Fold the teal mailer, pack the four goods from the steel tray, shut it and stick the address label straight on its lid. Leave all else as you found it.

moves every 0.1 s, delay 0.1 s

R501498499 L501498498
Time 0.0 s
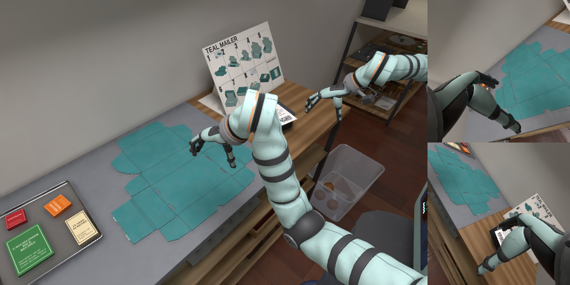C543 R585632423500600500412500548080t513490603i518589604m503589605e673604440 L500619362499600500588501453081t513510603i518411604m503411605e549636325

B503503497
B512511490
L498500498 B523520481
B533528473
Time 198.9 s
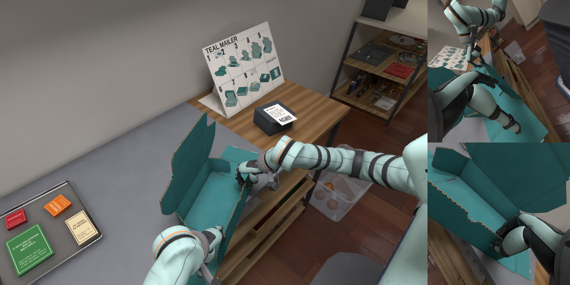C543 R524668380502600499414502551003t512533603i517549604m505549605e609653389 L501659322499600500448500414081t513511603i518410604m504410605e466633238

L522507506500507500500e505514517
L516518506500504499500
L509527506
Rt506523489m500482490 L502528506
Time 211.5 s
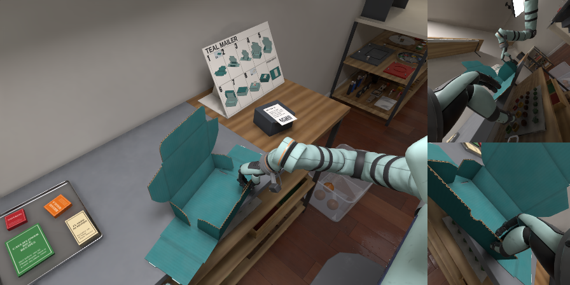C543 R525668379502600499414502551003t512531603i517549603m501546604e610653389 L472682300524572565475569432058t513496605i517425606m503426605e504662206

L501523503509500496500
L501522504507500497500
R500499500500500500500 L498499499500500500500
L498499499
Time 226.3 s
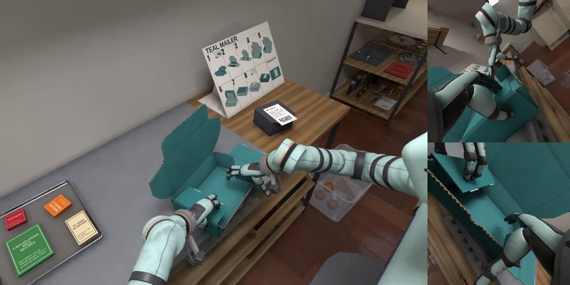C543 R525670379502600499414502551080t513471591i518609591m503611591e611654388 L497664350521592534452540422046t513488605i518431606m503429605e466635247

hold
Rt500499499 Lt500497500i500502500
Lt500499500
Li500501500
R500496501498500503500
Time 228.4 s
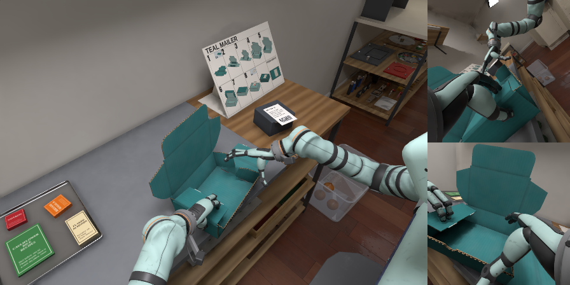C543 R522661386453577457419482556080t513469589i518610590m503611591e629662380 L497664350521592534452540422047t513489605i517431606m503429605e466635247

R502499507491499510500
R502499507491498510500e503507491
R503500508491498509500
R502500508491499509500
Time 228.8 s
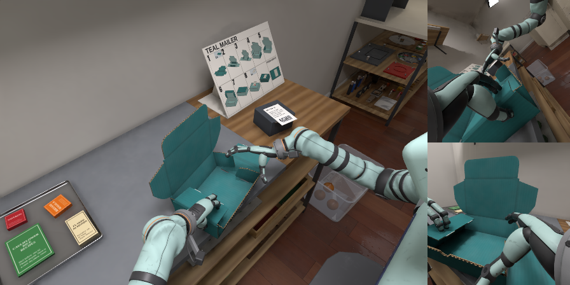C543 R522661389444563446421478557080t513469589i518610590m503611591e632664377 L497664350521592534452540422047t513489605i517431606m503429605e466635247

R500499507492499509500
R500501507492498507500
R500504507492498506500
R499505506492498506500
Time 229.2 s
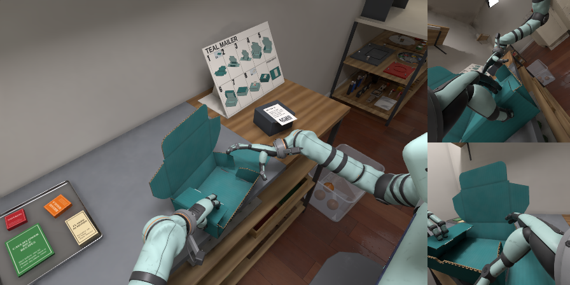C543 R522661393439549437422476558080t513469589i518610590m503611591e631666375 L497664350521592534452540422047t513489605i517431606m503429605e466635247

R499506505493498505500
R499504503496499503500
Rt494501500
hold
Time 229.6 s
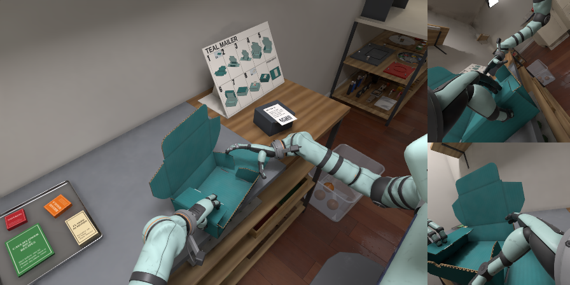C543 R522662394438539432422477558080t519468588i518610590m503611591e629667374 L497664350521592534452540422047t512489605i517431606m503429605e466635247

Rt492501501
Rt489501501
R500503500t488501501
R500504500
R500498499500500500500t487501501
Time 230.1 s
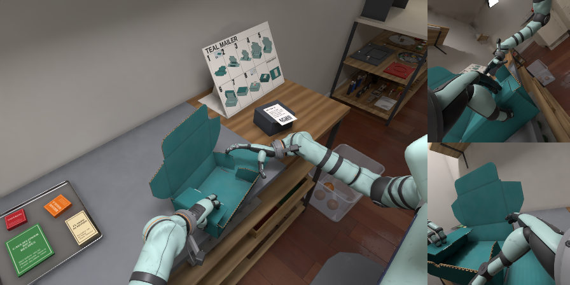C543 R522663395438539432422478559080t519468588i518610590m503611591e629667374 L497664350521592534452540422047t512489605i517431606m503429605e466635247

R500498499501500501500t488501501
Rt489502500
Rt489502500
Rt488502500
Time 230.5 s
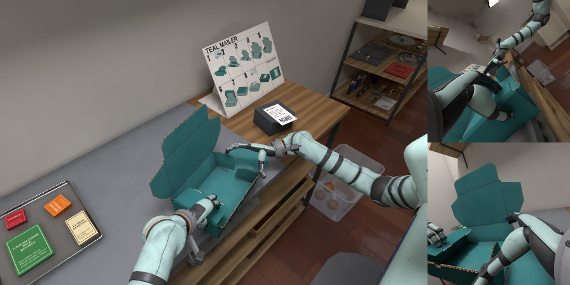C543 R522662395438539432422478559080t514468589i518610590m503611591e629667374 L497664350521592534452540422047t512489605i517431606m503429605e466635247

Rt488502500
R499499498t493501499
Rt499500499
Rt503500500
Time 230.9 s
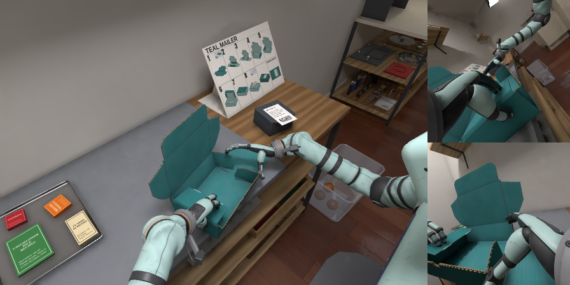C543 R522662395438539432422477558080t503470589i518610590m503611591e629667374 L497664350521592534452540422047t512490605i517431606m503430605e466635247

Rt505499500
Rt506499500
R500499498499499498500t506499500
Rt507499500
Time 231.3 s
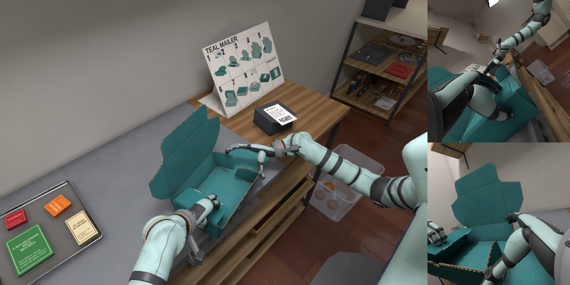C543 R522663394439540432421478558080t508469588i518610590m503611591e629667374 L497664350521592534452540422047t512490605i517431606m503430605e466635247

R500500498499500498500t508499500
R500500498498500497500t508500500
R500499498498499497500t506500500
Lt501498500
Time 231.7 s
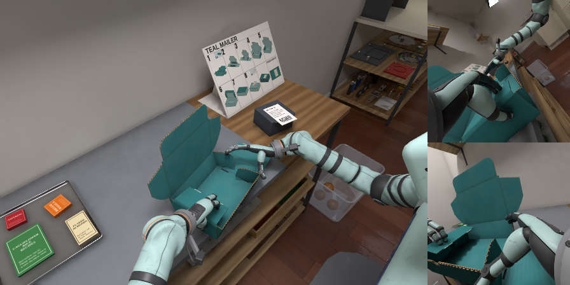C543 R522663394441540430420482558080t514468588i518610590m504611591e629666376 L497664350521592534452540422047t512490605i517431606m503430605e466635247

hold
R500499498
Rm499499501
hold
Rt501500501
R500500500
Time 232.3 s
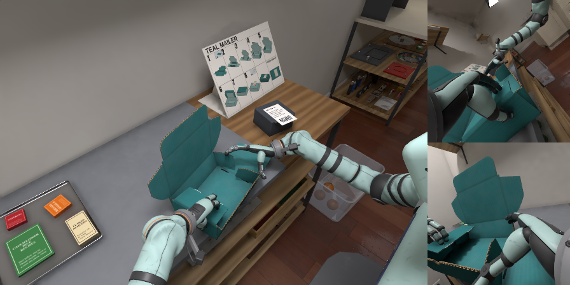C543 R522663394441540430420482557080t515469589i518610590m504611591e629666376 L497664350521592534452540422047t512490605i517431606m503430605e466635247

Rt500500501
R501500500499499499500
R501501500499498499500t500500499m499500500
R502501501500498500500t499500500
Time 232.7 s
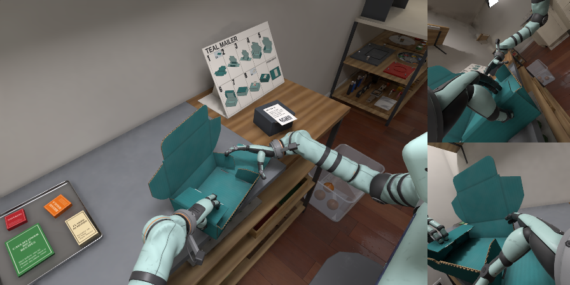C543 R522664394443540429419483556080t514469589i518610590m503610591e629666376 L497664350521592534452540422047t512490605i517431606m503430605e466635247

R502501501500499500500
R501501500t499500500
hold
R501500499m499500500
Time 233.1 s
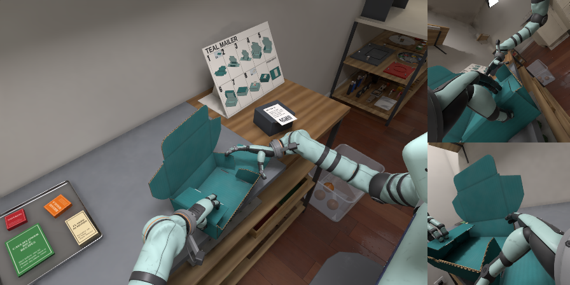C543 R522665395443540428418483555080t513469589i518610590m504611591e628666376 L497664350521592534452540422047t512490605i517431606m503430605e466635247

hold
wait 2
Rm498499500
R500500499
R501500499
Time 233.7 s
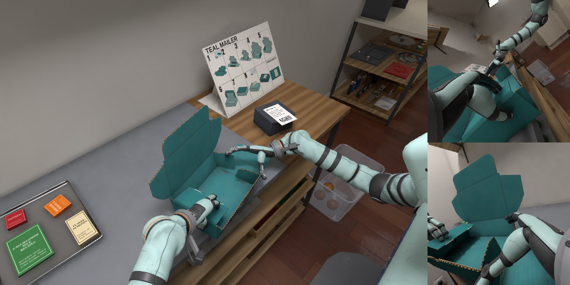C543 R522665394443540428418483555080t513469589i518610590m504611590e629666376 L497664350521592534452540422047t512490605i517431606m503430605e466635247

R502500498
R503500497
R503500497
R502500498m497499501
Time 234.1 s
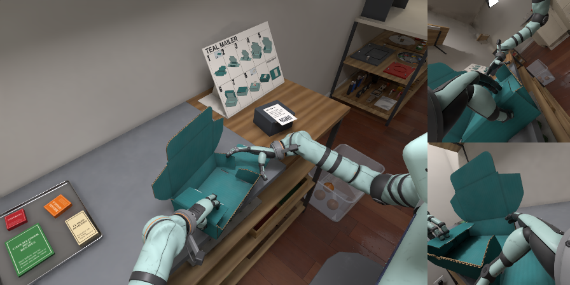C543 R523665394443540428418483555080t513469589i518610590m504611590e630666375 L497664350521592534452540422047t512490605i517431606m503430605e466635247

R502500498
R503500497
R503500497
R503499498
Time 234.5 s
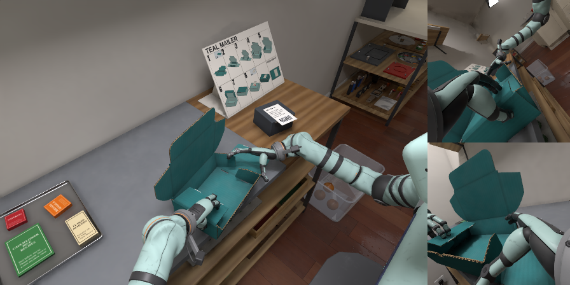C543 R524666393443540428418483555080t513469589i518610590m502610591e631667375 L497664350521592534452540422047t512490605i517431606m503430605e466635247

R503500498
hold
Rm501500500
R500499499
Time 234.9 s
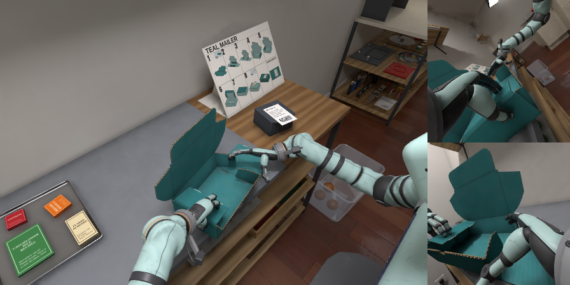C543 R525666393443540428418483555080t513469589i518610590m502610591e631667374 L497664350521592534452540422047t512490605i517431606m503430605e466635247

hold
hold
R500493499497500498500
R499489499493501496500
